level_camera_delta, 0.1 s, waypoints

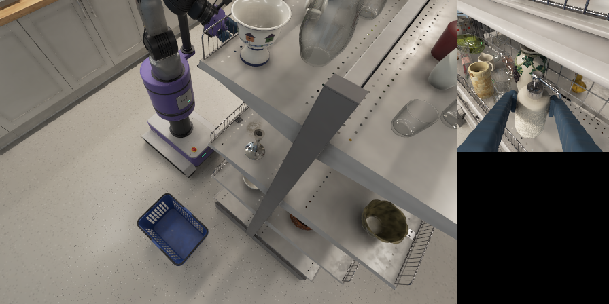R 187 640 724, 78 63 -2, -3 0 -100, 77. Camera 1849, 2 88 47, 100 -2 0

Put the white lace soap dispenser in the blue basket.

R451482507499499501491
